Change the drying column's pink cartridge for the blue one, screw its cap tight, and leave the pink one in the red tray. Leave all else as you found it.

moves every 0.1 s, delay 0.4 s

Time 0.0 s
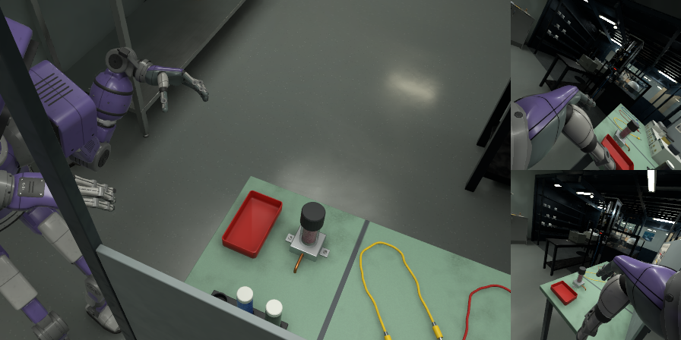C551 R420693382530590532595469497096t515488623i521606624m504606625r487607622e366702307 L455731492546531417412503452096t515512623i521394624m504394625r487393622e381777485

hold
R500498500 L500498500e495497502
R500493500e498492500 L500493500e486490506
R499486501e496484500 L500487500e479482509
R499480501e494478500 L499481500e478475509
R499474500499500499500e494473501 L499476500499500499500e480471510
R499469500e495470502 L500470500e483469514
R499474501e495474502 L500474500e488472510
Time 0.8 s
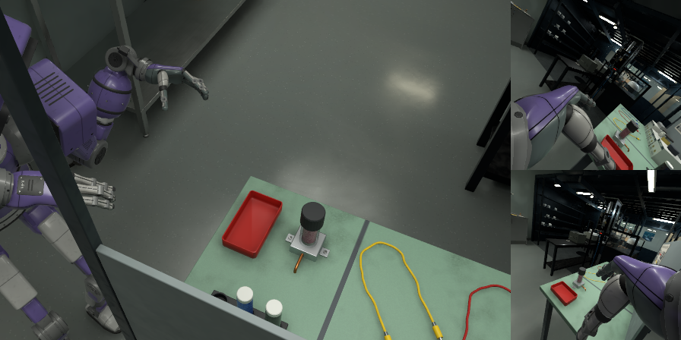C551 R420691382530590533595469497096t515488623i521606624m504606625r487607622e365700307 L455729492546531417412503452096t515512623i521394624m504394625r487393622e379775486

R500477501e494477502 L500477500e491474507
R500477500e493477502 L500478501e491475505
R499476500e493476502 L500477501e492474505
R499477500e491476502 L500477500e492475504
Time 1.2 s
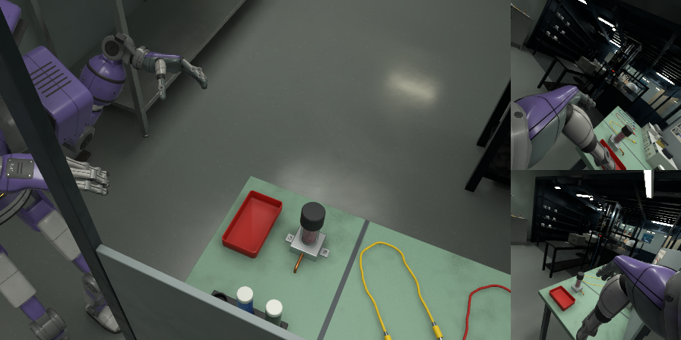C551 R420679382531590532595468498096t515488623i521606624m504606625r487607622e363689308 L454718492546530416412503452096t515512623i521394624m504394625r487393622e370764491

R500478500e490477502 L500478500e492475503
R500477500500500499500e490476503 L499478500e492475504
R499476501e489475504 L499476500500500499500e492474505
R499479501e489477504 L500478501e492476505
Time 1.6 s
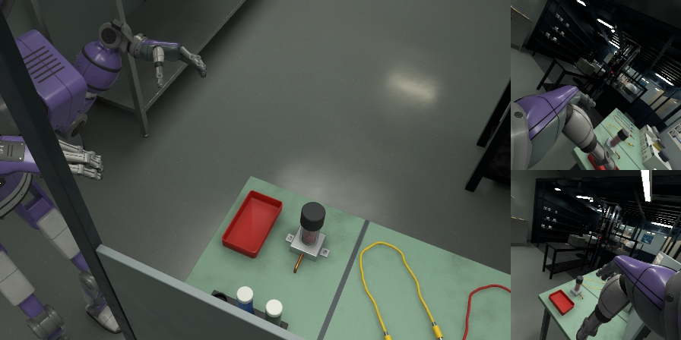C551 R420669382531590532595468498096t515488623i521606624m504606625r487607622e361679309 L454709492546529416412503452096t515512623i521394624m504394625r487393622e367753494

R500478500e488476505 L500478500e492475507
R501480499e487478506 L500480500e492476508
R501484499e486481506 L500483500500500501500e492477508
R502490498500500501500e484485507 L501488500e491480506
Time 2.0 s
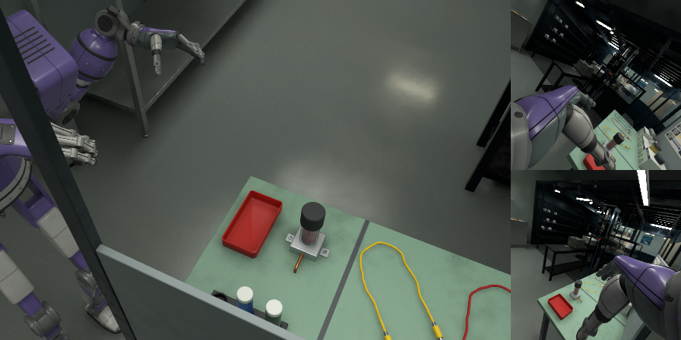C551 R419660383532589532595467498096t515488623i521606624m504606625r487607622e356669310 L454699492547529416412504452096t515512623i521394624m504394625r487393622e364742496

R503497498501500502500e488492505 L501494499501499501500e491484507
R503502498 L501499499501499501500e492492505
L500501499501500501500
R499497500
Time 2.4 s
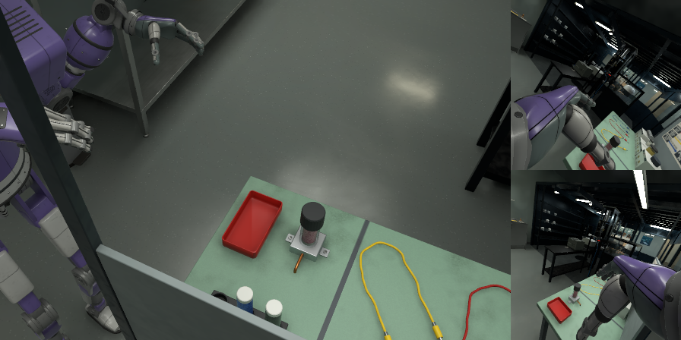C551 R420652382531590532595467498096t515488623i521606624m504606625r487607622e351660312 L454691492546529416412504453096t515512623i521394624m504394625r487393622e361732499

hold
hold
hold
B501503500
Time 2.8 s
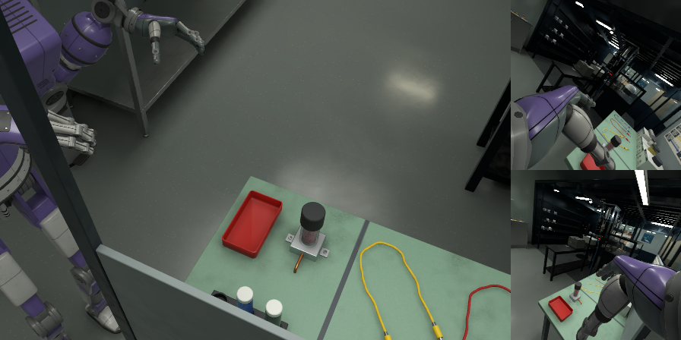C551 R421653382530590533595470498096t515488623i521606624m504606625r487607622e348659313 L455691492546531417412503452096t515512623i521394624m504394625r487393622e358728501

B503507500
B505511501
L502501502 B506514501
B507518501
B509521501
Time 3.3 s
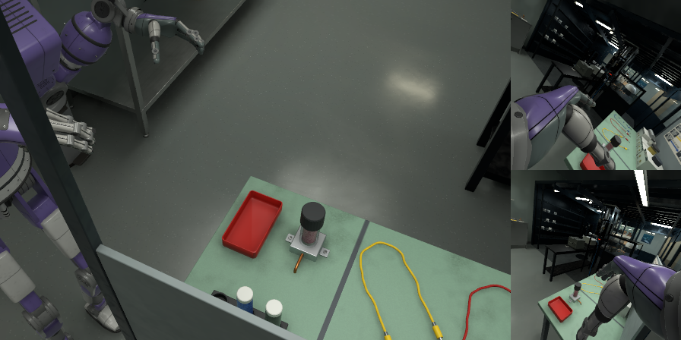C551 R420652382530590532595469498096t515488623i521606624m504606625r487607622e348659314 L455690492546531417412503452096t515512623i521394624m504394625r487393622e358728502

B510524501
B511526502
B512529502
B514532502
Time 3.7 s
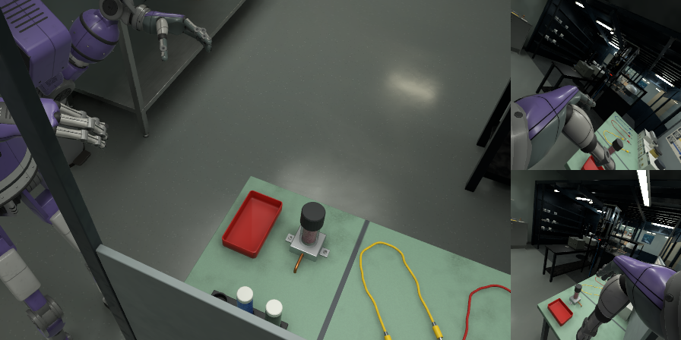C551 R426652385530590533595469498096t515488623i521606624m504606625r487607622e354658317 L460691495546531417412503452096t515512623i521394624m504394625r487393622e363728505

B515534502
B516537502
B516538502
B516539502
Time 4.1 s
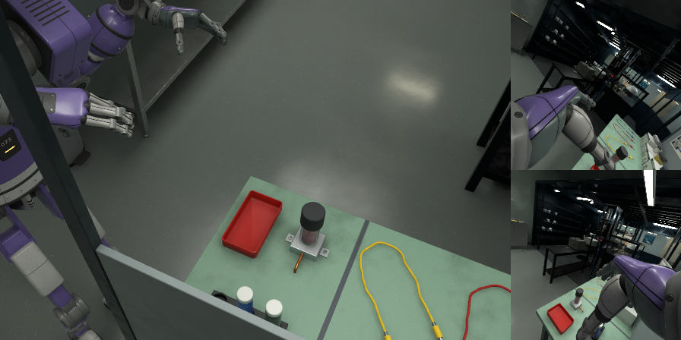C551 R436652391530590533595469498096t515488623i521606624m504606625r487607622e364658323 L470690502547531417413503452096t515512623i521394624m504394625r487393622e373728511

B517540502
B517540502
B518541502
B517540502
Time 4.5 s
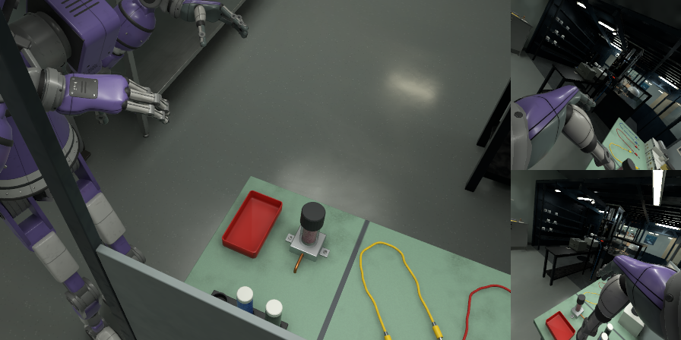C551 R451652400530590533595469499096t515488623i521606624m504606625r487607622e379658331 L483691511547531417413503451096t515512623i521394624m504394625r487393622e387728519

B517540502
B517541503
L500500500 B517540503
B516538502
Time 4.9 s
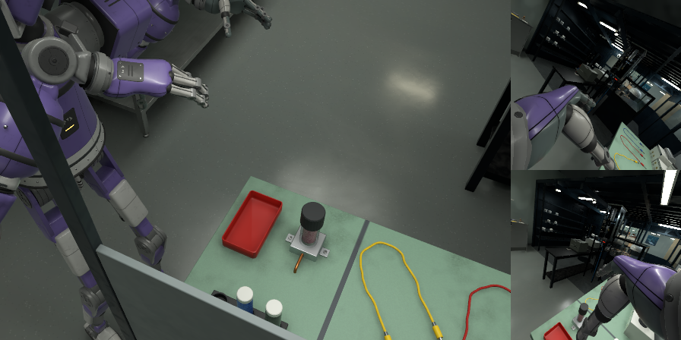C551 R467652410529590533595469499096t515488623i521606624m504606625r487607622e395658340 L499691521548531418413503451096t515512623i521394624m504394625r487393622e402728528

B515537502
B514534502
B514532502
B513530501
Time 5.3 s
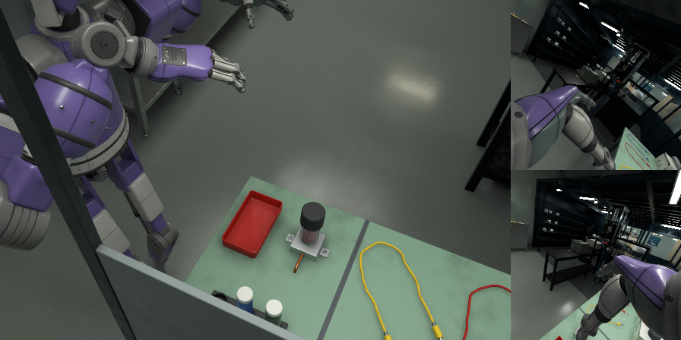C551 R482652420529590533595469500096t515488623i521606624m504606625r487607622e411658349 L514691531548531418413503450096t515512623i521394624m504394625r487393622e417728538

B511527501
B510524501
B509521502
B508518501
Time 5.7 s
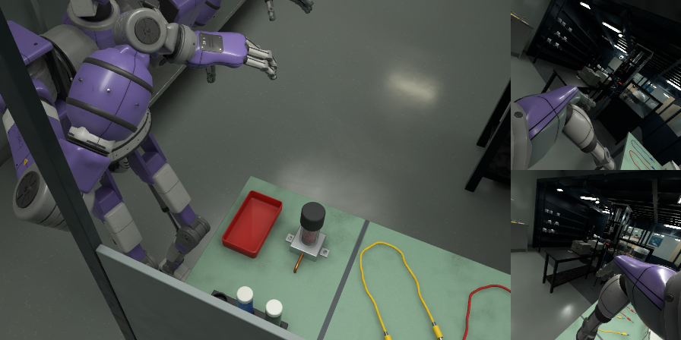C551 R496652429529590533595469501096t515488623i521606624m504606625r487607622e426658358 L526691540549531418414503450096t515512623i521394624m504394625r487393622e430728546

B506515501
B505511500
B503507501
hold
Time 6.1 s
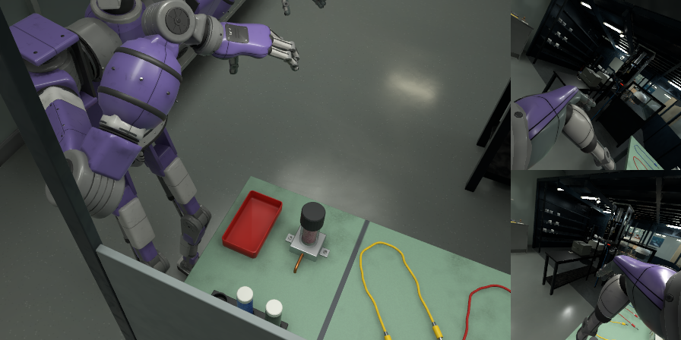C551 R506652435529590533595469501096t515488623i521606624m504606625r487607622e435658364 L536691546549531418414503449096t515512623i521394624m504394625r487393622e439728552

hold
hold
hold
hold
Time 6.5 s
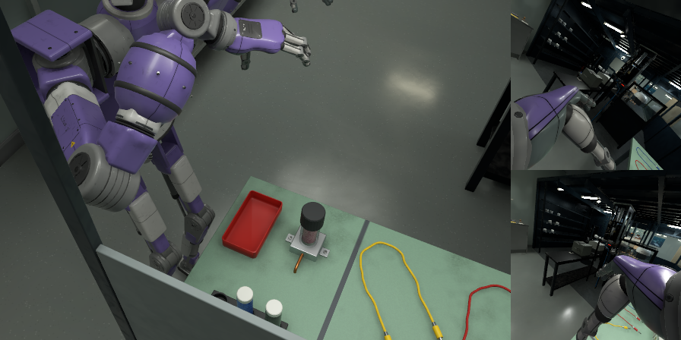C551 R510652438529590533595469501096t515488623i521606624m504606625r487607622e440658367 L540691549549531419414503449096t515512623i521394624m504394625r487393622e443728555

R501502497504501501500 L501500498501501500500t500499500i500501500m500501500r500501500
R500505494510502503500 L501500494503503499500t500494501i500506501m500507500r500507500
R500511487519504506500 L501501488506507499500t500489501i500508501m500512500r500512500
R500516483526505508500 L502501483509511498500t500492501i500507501m500505500r500506500
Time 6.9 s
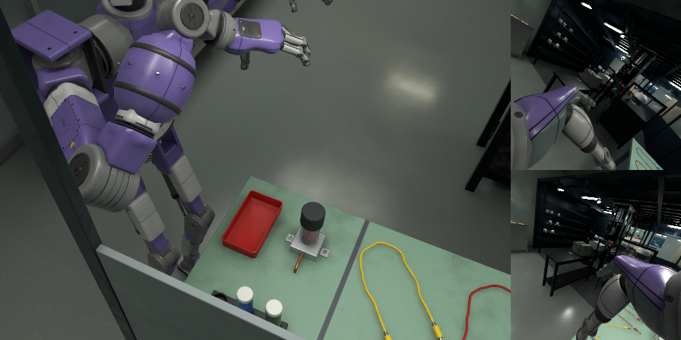C551 R510652438529590533595469501096t515488623i521606624m504606625r487607622e440658367 L540690549549531419414503449096t515512623i521394624m504394625r487393622e443728555

R501519479532507510500 L503501477511515497500t500495500i500505500m500505500r500505500
R501522477536508512500 L504502472513518496500t500492501i500505501
R500523476537509513500 L505503469514520495500t500499500i500501500m500502500r500502500
R500524477538509514500 L505503468515522494500i500501500m500501500
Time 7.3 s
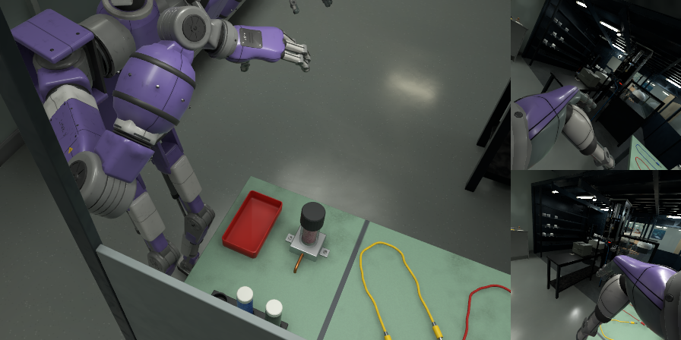C551 R510654436526585545596474494096t515488623i521606624m504606625r487607622e437663365 L540691547546534418412506453090t515506624i521400625m504401625r488400622e444727556

R500523479536509513500 L504502468515522494500i500500499
R499524480536510513500 L504503467514522494500
R499523480536511513500 L504503467513522494500
R498524480536511513500 L504504467513522493500i500499500
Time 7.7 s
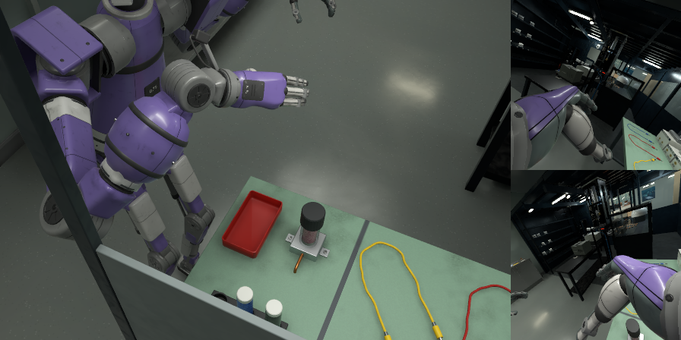C551 R510662428521558579597498476096t515488623i521606624m504606625r487607622e424680363 L541692536527547416404517478077t515498625i521406626m504405625r488405622e450725562

R498524481536511513500 L503504467513522493500
R498524482536511513500 L503505466512523492500
R498524483536510513500 L502505465511523492500
R498523484536510512500 L502505465510523492500
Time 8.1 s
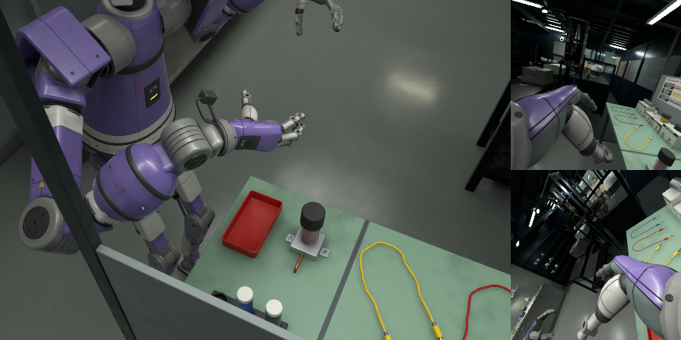C551 R510670420526516595590531470096t515488623i521606624m504606625r487607622e411692365 L542694522506562422405527514080t515500624i521406625m504405625r488405622e461721568

R498523484536512513500 L501506465510523491500
R497521485534513514500 L501506465510523491500
R496521486535512515500 L500507463509523490500
R497520487534511513500 L500507463508523490500
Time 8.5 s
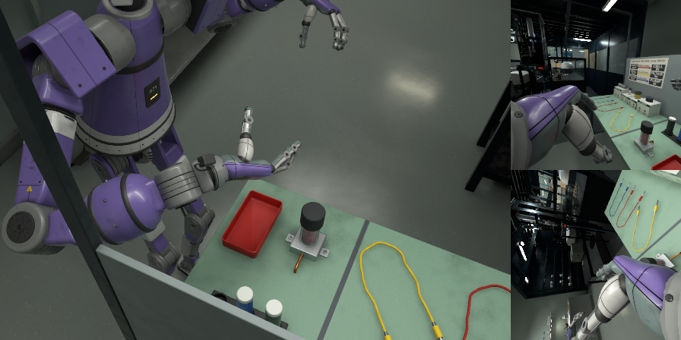C551 R510678412542474587577560481096t515488623i521606624m504606625r487607622e399701369 L543697508489575435418531549080t515501624i521405625m504405625r488405622e475715572

R498520487535510510500 L499509462507523490500
R498519487536511508500 L499510462506524489500
R497519487536511510500 L498511462504524489500e536481484
R496518488534511513500 L497511462503523488500e534490476
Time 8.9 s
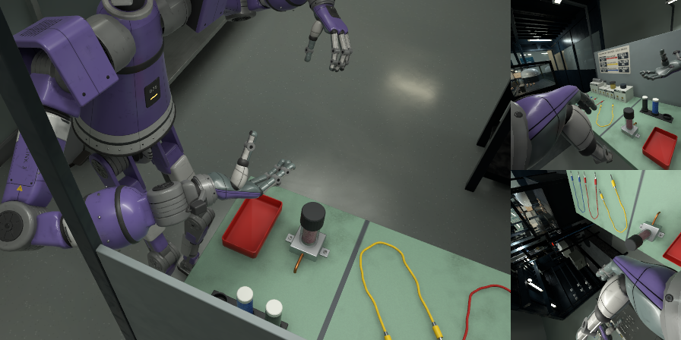C551 R510686404563447557562578505096t515488623i521606624m504606625r487607622e390704373 L543700494481586452444530577080t515501624i521405625m504405625r488405622e491707573

R497517487534512511500 L497511461503523488500e532500467
R497518486536514508500 L497513460503524489500
R497519486536515506500 L497513461502524490500
R497519486535516506500 L496514462503525490500
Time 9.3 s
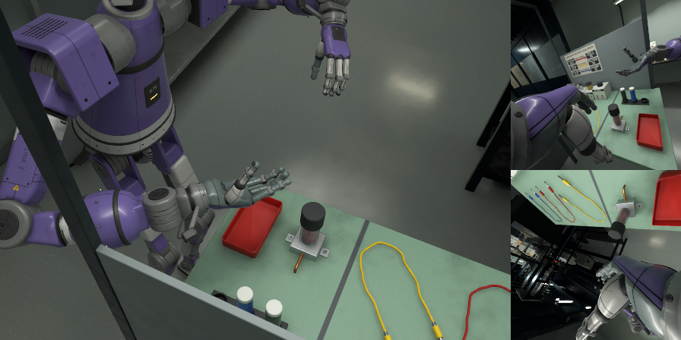C551 R509694397577438515553576537096t515488623i521606624m504606625r487607622e385706376 L542704479480593468479527594080t515501624i521405625m504405625r488405622e507697570

R497517486535516507500e502503500 L496513463504525490500
R497516486535515508500e504501498 L496513464505525490500
R497517485536516509500e506502499 L496514464505525490500
R497516485535517508500e508503500 L496513466505524491500
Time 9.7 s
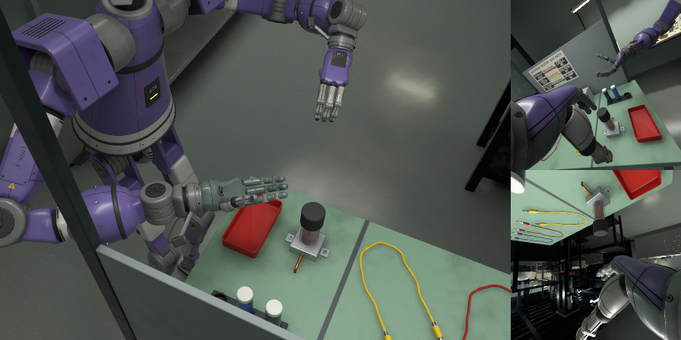C551 R508702390583452471554558561096t515488623i521606624m504606625r487607622e383703375 L542710464486597479516523596080t515501624i521405625m504405625r488405622e520699553

R497516485535518507500e511506501 L496513467505525491500
R498517485534519507500e513508501 L496514468506525491500
R498516484533520507500e515508501 L496514469506524491500
R498515483534521507500e517507500 L496514468505524490500
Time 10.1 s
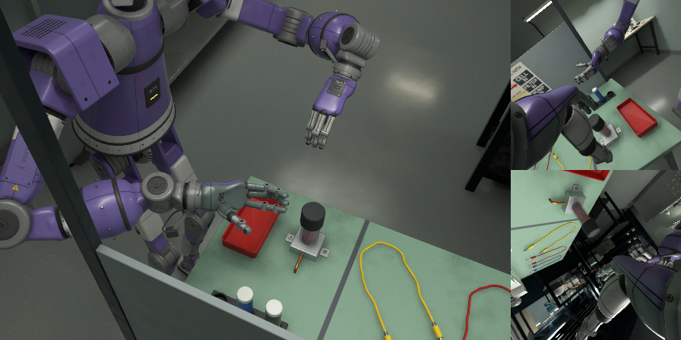C551 R507710382576486436565530570096t515488623i521606624m504606625r487607622e384704375 L540716449494599490552512585080t515501624i521405625m504405625r488405622e528701532

R497516483533521507500e518507500 L497515470505524491500
R497517483532522507500e520507501 L497514471505524491500
R498516483532523507500 L497513472504524491500
R498516483531524507500 L496513473504523492500
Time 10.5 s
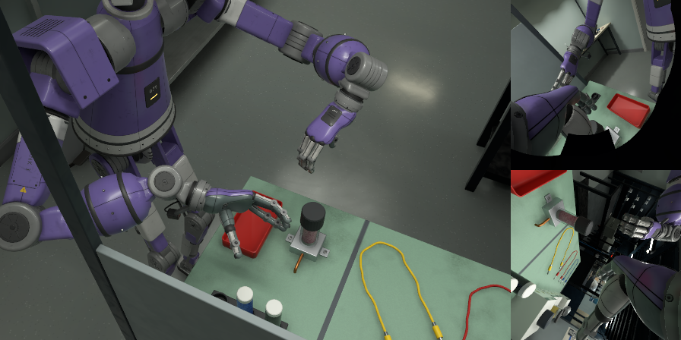C551 R505719375555529421581505558096t515488623i521606624m504606625r487607622e389707375 L539722436504600498579498561080t515501624i521405625m504405625r488405622e531698511

R498516484528523508500 L497512478503520493500e493485468
R498514485525522507500 L498509482502516494500e495484476
R499510489517516505500 L499505489501510496500e497487485
R499507494510510504500 L499503493501506498500e498492491
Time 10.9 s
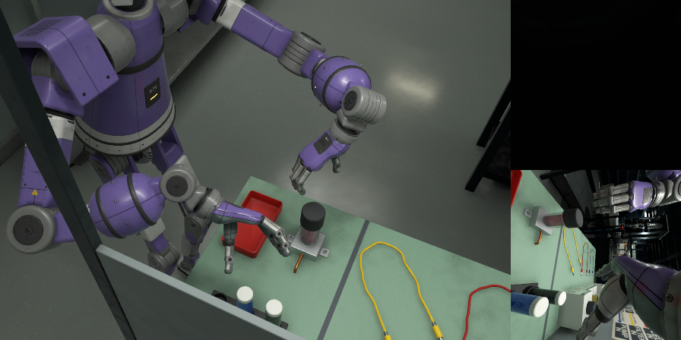C551 R503727368526569432595493529096t515488623i521606624m504606625r487607622e397710376 L539728424517599502594483529080t515501624i521405625m504405625r488405622e530692492

R499503497505505502500 Le500495496
L500501499500501499500
hold
hold
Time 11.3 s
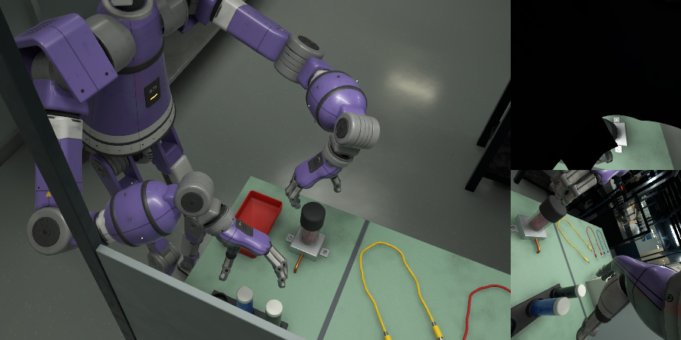C551 R501734363501590456600498498096t515488623i521606624m504606625r487607622e406712377 L538732416525597501597475506080t515501624i521405625m504405625r488405622e527687481

hold
hold
hold
Ri501500500r500492501
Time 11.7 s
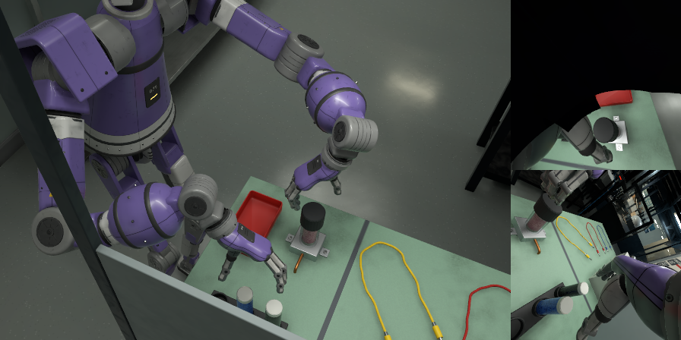C551 R501735363498592460600500493096t515488623i521606624m504606625r487607622e407712377 L538732416526596501596474503080t515501624i521405625m504405625r488405622e527685480

Ri502500500m501500500r500462496
Ri502500500m502500500r502437471
Rr502447450
Rr503473454
Rr501495473
Rr500500491
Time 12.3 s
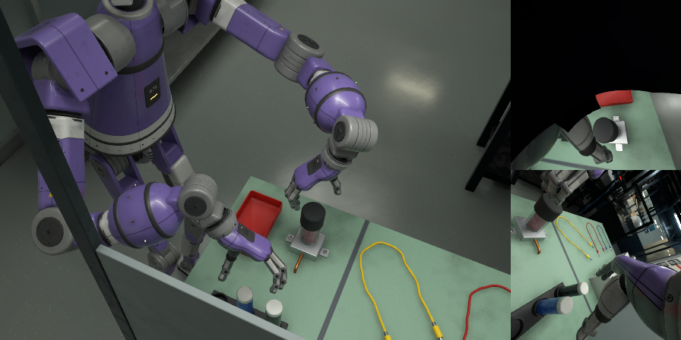C551 R501735363498592460600500494096t515488623i522605624m505606625r487581621e407712377 L538732416526597501596474504080t515501624i521405625m504405625r488405622e527685480

Rr500501496
Rt500505501i501491501m500494500 L500503500t500498500i500501500r500504500
R499500499t500511501i501486501m500489500 L500509499t500491501i500506501m500503500
Rt500511501i500486500m500488500r500500499 L499518498t500498500i500503500m500502500r500502500e499501498
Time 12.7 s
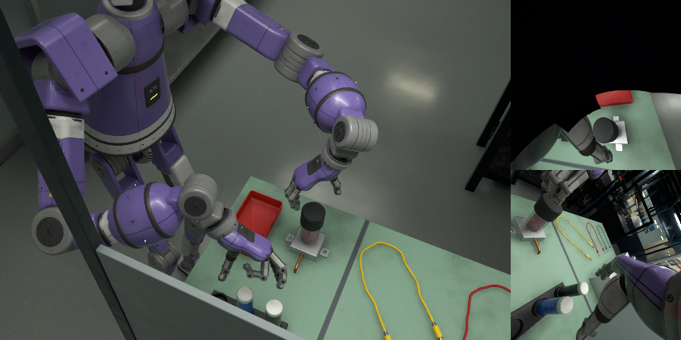C551 R501735363498592460600500494096t515488623i523606624m506606625r490539569e407712377 L538732416526597501596474504080t515501624i521405625m504405625r488405622e527685480

Rt500512500i500489500m500488500 L499527497t500495500i500504500m500502500r500501500e497503497
Rt500512500i500489500m500488500 L500530497t500484499i500509500m500505500r500501500e495508496
Rt500512500i500494500m500488500 L499530498t500498500i500502500m500502500
Rt500506500i500495500m500495500 L500523499t500490500i500507500m500506500r500508500
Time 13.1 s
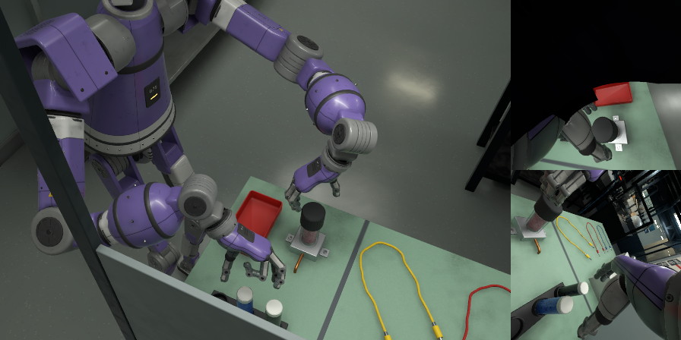C551 R500735363498592460600500494085t515496624i524594625m506598625r490540567e407712377 L538735415526597501596474504073t515496625i521409626m504407625r488408622e527686480

Rt500504500m500496500 L500518500t500501500i500503500m500504500r500505500
Rt500506500i500495500m500497500 L500513501t500494500i500509500m500509500r500509500
Rt500501500i500499500m501498500 Lt500503500i500499500m500512500r500511500
Rt500506500i500497500m500497500 L500502500t500492499i500504500m500501500r500505500
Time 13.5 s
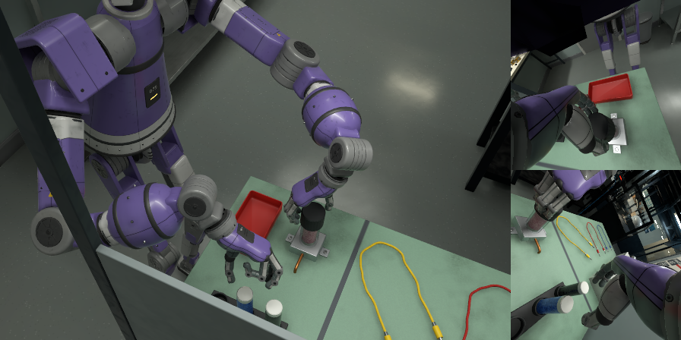C551 R500735363498592460600500494058t515510624i524583625m506583625r490540566e407712377 L538746414526597501597474504061t515488625i521414626m504410625r488409622e525689479

Rt500499500i500502500m501500500 Lt501478496i500510499m500502499
Lt502466492i499518497m500505498
Rm500501500 L500501499500494500500m500507498
L499500499500483500500t502467491i499521496m500511498r500503500
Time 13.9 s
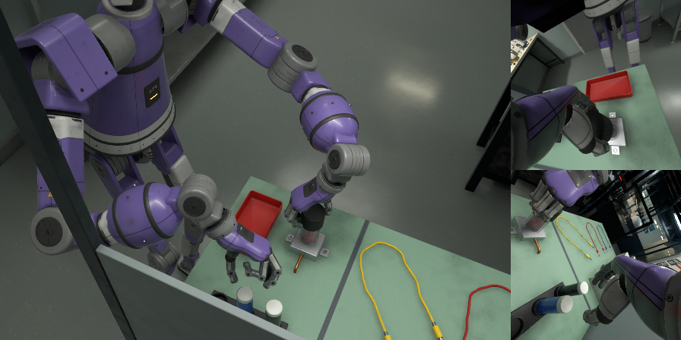C551 R500735363498592460600500494051t515514624i524579625m506581625r490540566e407712377 L537750414526597501597474503056t515489625i521418626m504418626r488422622e524691478

L498500497500468500500t503468492
L498500495500453499500t507468492m500512499
L498500494500443499500t509467492e508512529
L500500494499441499500r500504499
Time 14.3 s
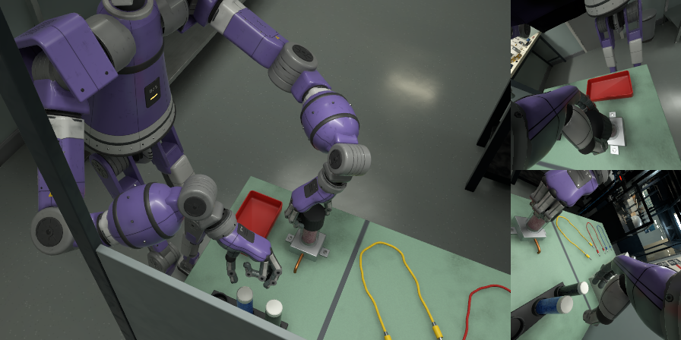C551 R500735363498592460600500494052t515513624i524581625m507581625r490540566e407712377 L538751415526597502596474509052t514484624i521419625m504416625r488420622e524691479

L500501495500441500500t504466491m500510499r500505499
L501501495500441500500
L502500495500440500500t501466491r500501500
L502500496500442499500i499519497r500499500
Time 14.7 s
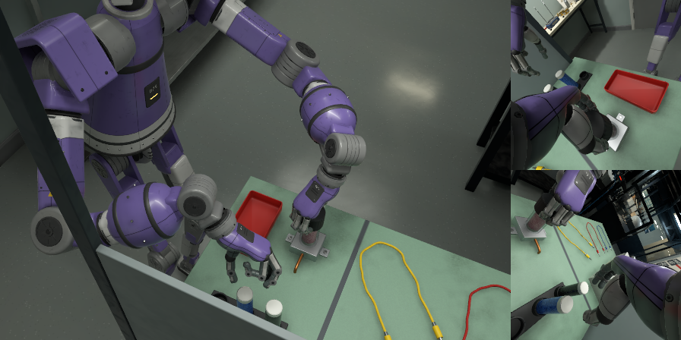C551 R500735363498592460600500494052t515513624i524581625m506581625r490540566e407712377 L537751414519596519570474567052t516485625i522419625m504417625r488423622e526695487

L503501496500442499500
L504501496501442500500
L504501497501442500500t500466491r500502500
L505500498501441500500
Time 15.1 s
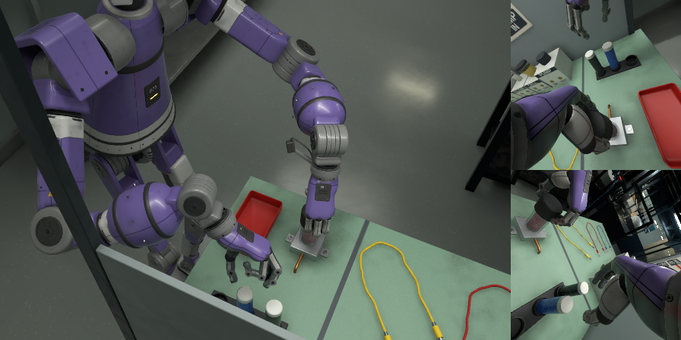C551 R500735363498592460600500494052t515513624i524581625m506581625r490540566e407712377 L537750413498597526496474597052t518486625i521420625m504418625r487426621e527700496

L505500499501441500500e488506479
L505501500501442500500r501500500e487504475
L505501501501441500500e487500473
L504501502501441501500e493490473
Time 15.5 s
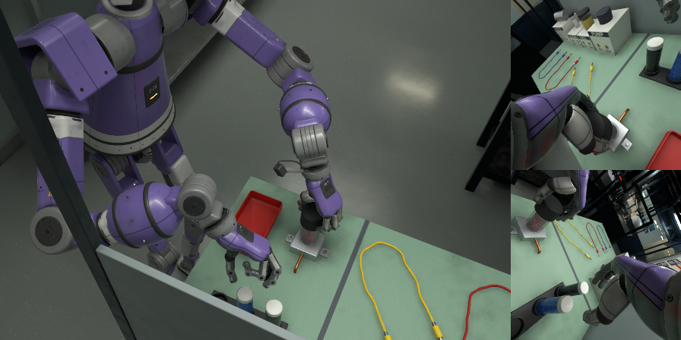C551 R500735363498592460600500494052t515513624i524581625m506581625r490540566e407712377 L537750412480597516426474562052t516486624i521420625m504418625r487425621e524704495

L504501502501442501500t505466491r500503500e500479474
L503501503501442501500e502474475
L502501504501441501500e502473476
L502500504501441501500e497479477
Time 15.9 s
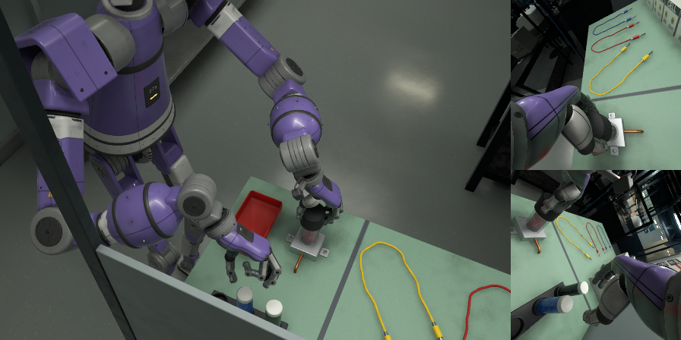C551 R500734363498592460600500494052t515513624i524581625m506581625r490540566e407712377 L538750412475597495404474486052t513486624i521420625m504418625r488425621e519707487

L501500503500446501500t502482497i500509499m500505499r500501500e493489480
L501500502500458501500t499500500i500501500m500501500r500499500
L501501502500473501500t500501500i500499500m500499500
L500501501500487501500t501502500i500499500m500499500r500499500
